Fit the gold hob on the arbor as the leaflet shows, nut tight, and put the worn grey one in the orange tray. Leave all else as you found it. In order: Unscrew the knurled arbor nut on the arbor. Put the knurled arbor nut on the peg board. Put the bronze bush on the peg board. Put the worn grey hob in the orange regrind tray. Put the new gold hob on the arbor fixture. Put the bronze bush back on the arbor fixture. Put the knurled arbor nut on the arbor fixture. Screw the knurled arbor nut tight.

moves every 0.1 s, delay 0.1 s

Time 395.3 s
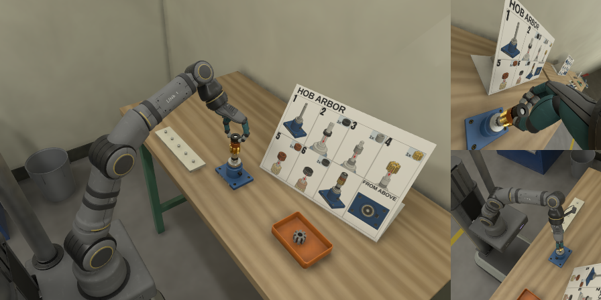C541 R513653443500600502591501459023t513521604i521558605m505558606e438631395

Rt501506498i499496499m501496498
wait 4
Rt501503500i499498500m500498500
Rt500500501i500499500m500499500
Rt500499500i500501500m500501500
Rt500498500i500502500m500502500
Ri500502500m500502500
Rt500497500i500503500m500503500
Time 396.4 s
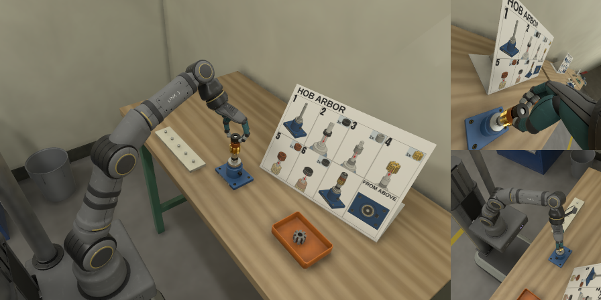C541 R513653443499600502591501458027t512519604i521560605m505560605e439632396

Rt500497500i500503500m500503500
R501500499i500502500
Rt500498500i500502500m500502500
Rt500498500
Ri499501500
hold
R500500500500499500500
R500500500500496500500
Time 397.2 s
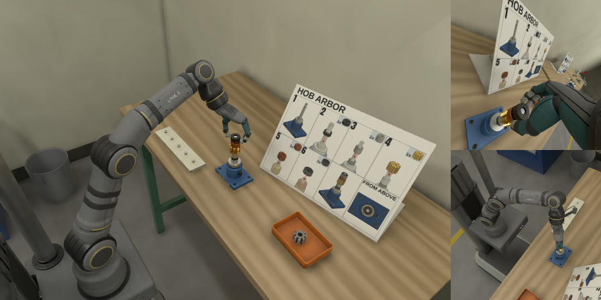C541 R513653443499600502591501458036t512515604i520563605m505564605e439632396

R500500500500491500500
R501499500500486500500
R501500499500482500500
R501499499500479500500
